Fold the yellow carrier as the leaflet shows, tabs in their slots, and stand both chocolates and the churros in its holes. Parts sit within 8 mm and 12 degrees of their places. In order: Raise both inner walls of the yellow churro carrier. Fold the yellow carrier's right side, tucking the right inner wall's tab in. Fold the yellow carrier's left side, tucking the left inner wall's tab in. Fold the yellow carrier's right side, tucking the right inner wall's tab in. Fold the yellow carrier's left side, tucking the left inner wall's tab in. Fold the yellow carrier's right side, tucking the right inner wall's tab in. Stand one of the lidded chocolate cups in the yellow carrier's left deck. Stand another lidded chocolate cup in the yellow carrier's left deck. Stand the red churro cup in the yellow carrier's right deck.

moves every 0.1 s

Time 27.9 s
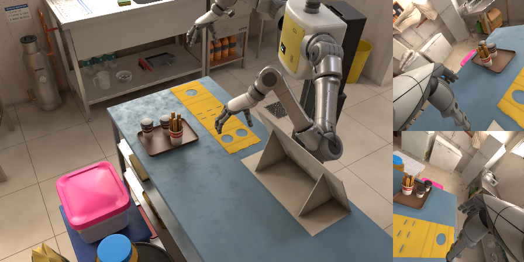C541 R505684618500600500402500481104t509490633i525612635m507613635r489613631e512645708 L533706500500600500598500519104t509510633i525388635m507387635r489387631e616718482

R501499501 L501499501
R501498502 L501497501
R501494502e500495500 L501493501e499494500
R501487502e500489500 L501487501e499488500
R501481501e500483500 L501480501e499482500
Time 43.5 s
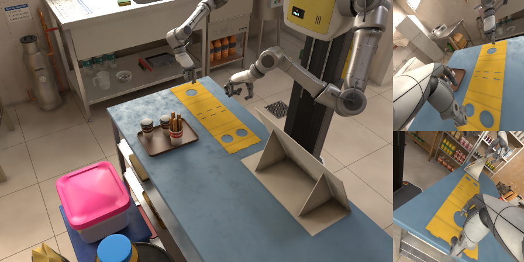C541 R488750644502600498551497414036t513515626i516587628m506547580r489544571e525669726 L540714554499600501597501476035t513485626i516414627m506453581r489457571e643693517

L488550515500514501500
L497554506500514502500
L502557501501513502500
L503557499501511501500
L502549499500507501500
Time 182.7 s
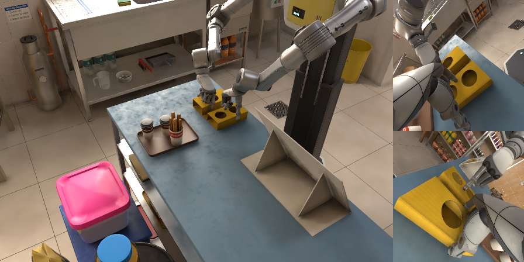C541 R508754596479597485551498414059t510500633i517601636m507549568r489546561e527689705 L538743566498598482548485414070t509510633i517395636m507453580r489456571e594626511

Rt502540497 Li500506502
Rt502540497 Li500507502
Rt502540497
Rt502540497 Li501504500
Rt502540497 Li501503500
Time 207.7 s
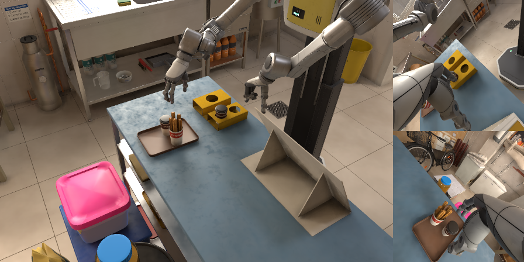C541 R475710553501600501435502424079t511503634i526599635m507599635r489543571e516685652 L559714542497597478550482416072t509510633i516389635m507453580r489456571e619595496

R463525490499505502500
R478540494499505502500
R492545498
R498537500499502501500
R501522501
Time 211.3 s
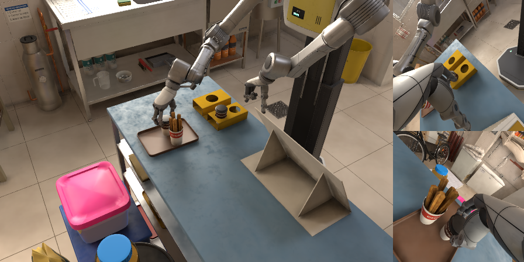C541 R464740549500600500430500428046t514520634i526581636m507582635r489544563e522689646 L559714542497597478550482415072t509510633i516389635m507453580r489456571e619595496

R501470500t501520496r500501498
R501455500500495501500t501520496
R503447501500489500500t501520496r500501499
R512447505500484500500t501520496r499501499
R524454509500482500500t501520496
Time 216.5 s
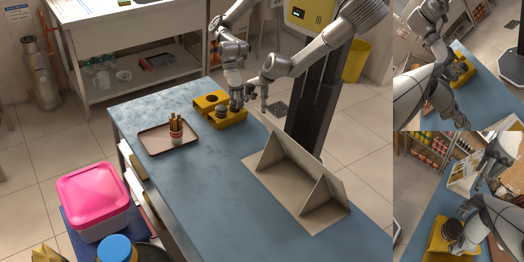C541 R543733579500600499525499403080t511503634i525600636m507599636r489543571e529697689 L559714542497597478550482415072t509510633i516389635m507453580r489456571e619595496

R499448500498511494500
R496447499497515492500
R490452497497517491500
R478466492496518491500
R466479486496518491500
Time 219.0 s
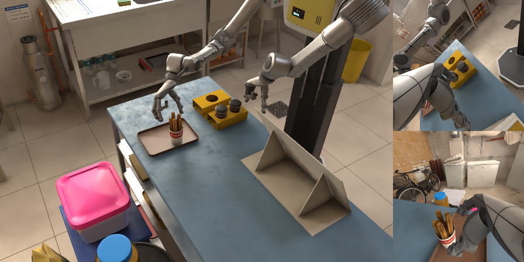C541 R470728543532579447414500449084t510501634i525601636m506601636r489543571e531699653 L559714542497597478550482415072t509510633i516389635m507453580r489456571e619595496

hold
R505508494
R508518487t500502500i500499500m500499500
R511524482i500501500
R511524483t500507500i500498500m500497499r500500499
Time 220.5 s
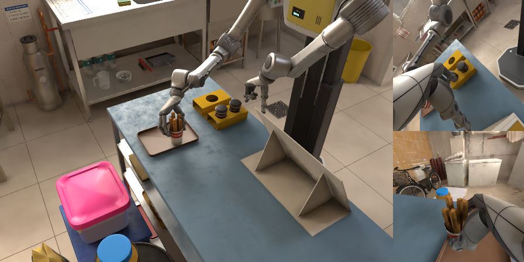C541 R475742533532579447414500449055t513515634i526587636m506586635r489543572e536700644 L559714542497597478550482415072t509510633i516389635m507453580r489456571e619595496

Rt502510500i500489500m500490500
Rt500503500i500500499m500499500r500500499
Rt500512498i499498499m500498498r500500497
Rt501520497i499495499m500494498
Rt501519497i499492499m500492498r500500497
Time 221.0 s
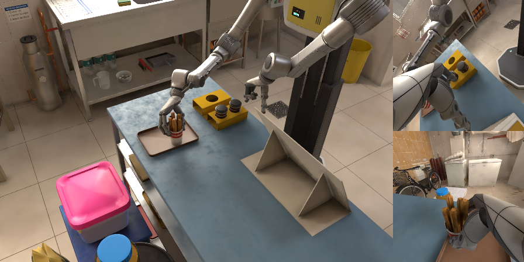C541 R475742533532579447414500449052t513518634i526586635m506585635r489543569e536700644 L559714542497597478550482415072t509510633i516389635m507453580r489456571e619595496

Rt501520497i499488499m500488498r500500497
Rt501519497r500500497
Rt501520497r500500497
Rt501521496r500501497
Rt501521496r500501497
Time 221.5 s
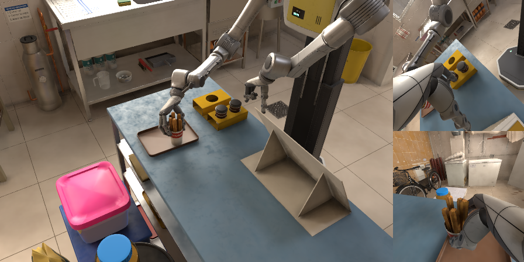C541 R475742533532579447414500449051t513517634i526584636m506584635r489544564e536700644 L559714542497597478550482415072t509510633i516389635m507453580r489456571e619595496

R501496501t501521496r500501497
R501485501t501521496r500501497
R502471502t501521496
R506459508500496500500t501521496r500501499
R511456517500491500500t501521496r500502499
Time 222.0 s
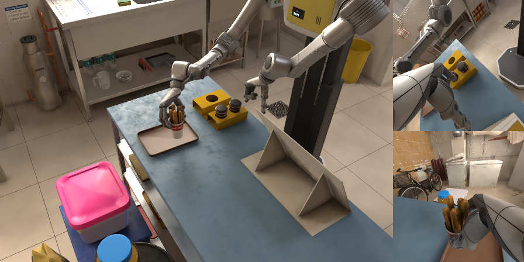C541 R477730535533579448416500446051t513517634i526584636m506584635r489546561e534700646 L559714542497597478550482415072t509510633i516389635m507453580r489456571e619595496

R518468531500489500500t501521496
R525484542500489500500t501521496
R529496548500489499500t501521496
R530498549500489499500t501521496
R530499549500489499500t501521496
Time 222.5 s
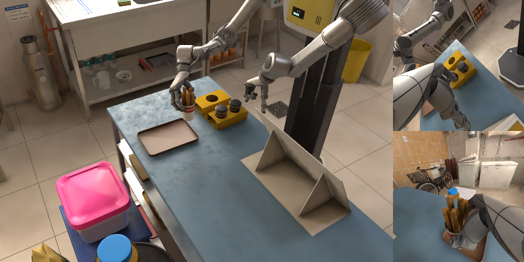C541 R490724557541579455426499432051t513517634i526584636m506584635r489547560e534703668 L559714542497597478550482415072t509510633i516389635m507453580r489456571e619595496

R530499549500489499500t501521496
R530500549500489499500t501521496
R530500549500490499500t501521496
R530500549500490499500t501521496
R531500549500489499500t501521496
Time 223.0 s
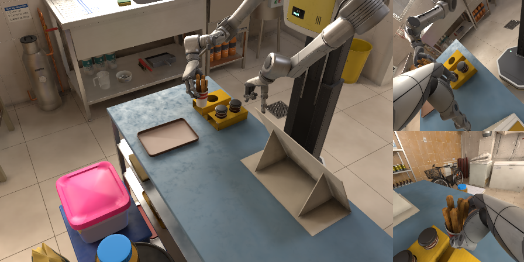C541 R504724582548579462439499421051t513517634i526584636m506584635r489547560e539702694 L559714542497597478550482415072t509510633i516389635m507453580r489456571e619595496

R530500548500489499500t501521496
R529502546500490499500t501521496
R524506538500492499500t501521496m500489497e511490533
R517508527500493499500t501521496e509494521
R509506514t501521496e503497509
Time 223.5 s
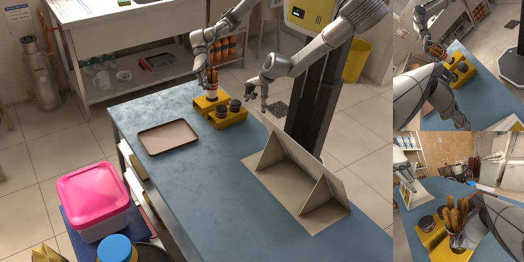C541 R515727600553579469450499414051t513517634i526584636m507584635r489547560e545698714 L559714542497597478550482416072t509510633i516389635m507453580r489456571e619595496

Rt501521496
Rt501521496
R502499500t501521496
R502500501t501521496
R502506501t501521496
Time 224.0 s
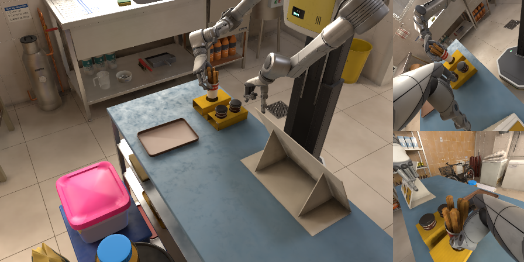C541 R516728602553579470451500413051t513517634i526584636m507584635r489547560e545697715 L559714542497597478550482415072t509510633i516389635m507453580r489456571e619595496

R501513501t501521496
R501520501t500521496
R501524500t500521496
R501524500t500521496
R502521500t500521496
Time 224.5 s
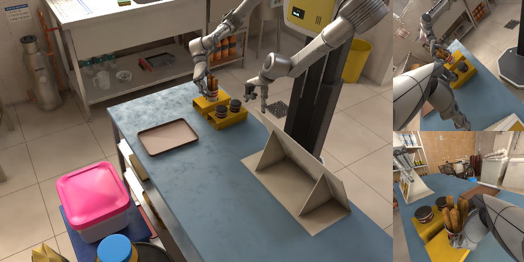C541 R516739602554579470451500413051t513517634i526584636m507584635r489547560e548699714 L559714542497597478550482416072t509510633i516389635m507453580r489456571e619595496

R502515500t500521496
R501510500t500516498i499492499m500492498
R501505500t500505500i500497500m500497500
Rt500499500i500501500m500501500
hold
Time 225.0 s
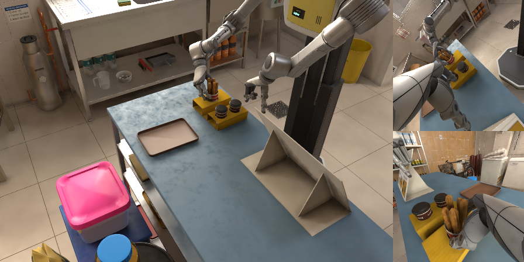C541 R516743602554579470451500413054t513515634i526585636m507585635r489547560e549700713 L559714542497597478550482416072t509510633i516389635m507453580r489456571e619595496

R501500501i500501500m500501500
Rt500499500i500501500m500501500
Rt500497500i500503500m500503500
Rt499494500i500507500m500506500r500498503
Rt499492500i500509500m500509500r500497507
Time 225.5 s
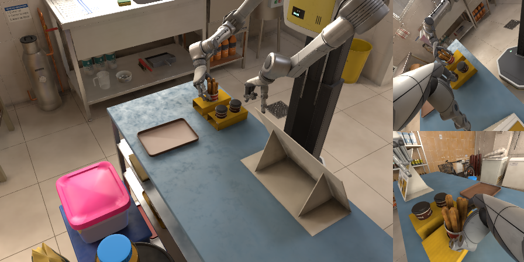C541 R516743602554579470451500413060t512512634i526589636m507589635r489547561e549700713 L559714542497597478550482415072t509510633i516389635m507453580r489456571e619595496

Rt499492500i500508500m500509500r500497507
Rt499495500r500499506
Rm500502500r500500504
Rr500500503
Rr500500502
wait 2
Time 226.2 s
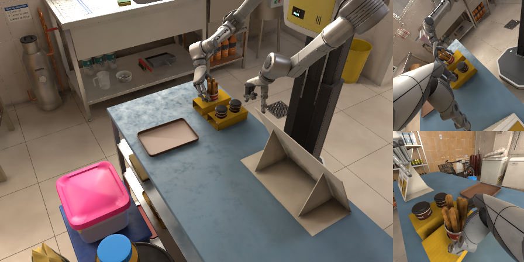C541 R516743602554579470451500413076t511504634i526597636m507597635r489544571e549700713 L559714542497597478550482416072t509510633i516389635m507453580r489456571e619595496

R495489504
R488478508
R481467511
R479460512
R483454511
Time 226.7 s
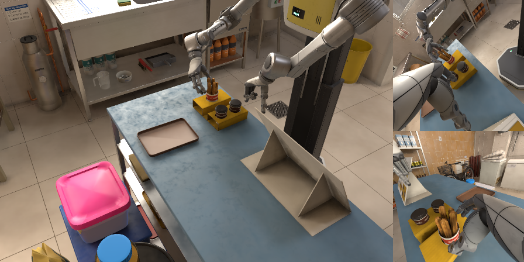C541 R509731606553579470451500413076t511504634i526597636m507597635r489544571e543695717 L559714542497597478550482415072t509510633i516389635m507453580r489456571e619595496

R488451509e481482507
R490452512e483481508
R488456518e485479512
R483470529e490477517
R477484538e496479519
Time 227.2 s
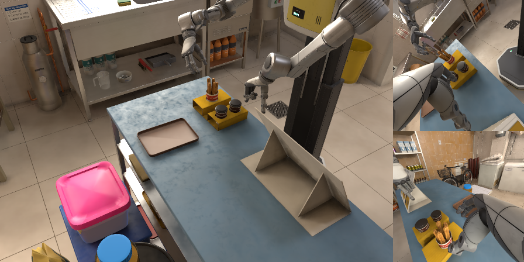C541 R501710614553579470451500413076t511504634i526597636m507597635r489544571e536684724 L559714542497597478550482415072t509510633i516389635m507453580r489456571e619595496

R474492543e499481518
R474495543e499484515
R479496537
R484497528
R492498515
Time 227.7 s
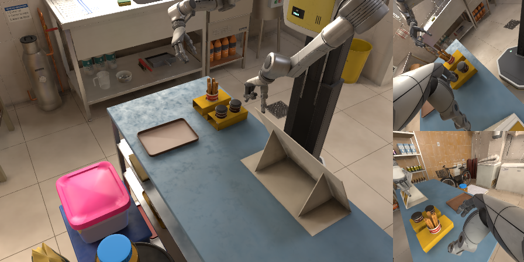C541 R489707633553579469451499413076t511504634i526597636m507597635r489544571e537676732 L559714542497597478550482416072t509510633i516389635m507453580r489456571e619595496

hold
R501499500
hold
hold
hold
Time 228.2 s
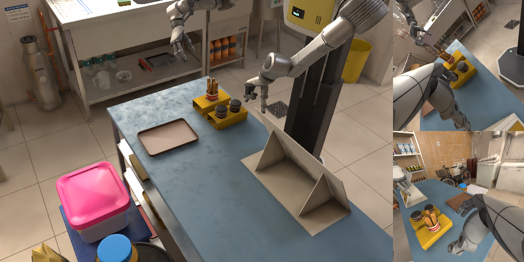C541 R488707635554579470451500413076t511504634i526597636m507597635r489544571e536676732 L559714542497597478550482416072t509510633i516389635m507453580r489456571e619595496

hold
hold
hold
hold
hold
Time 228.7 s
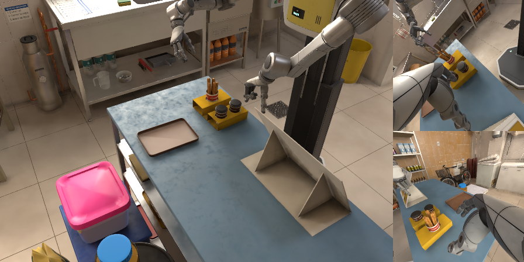C541 R488707635554579470451500413076t511504634i526597636m507597635r489544571e536676732 L559714542497597478550482415072t509510633i516389635m507453580r489456571e619595496

done
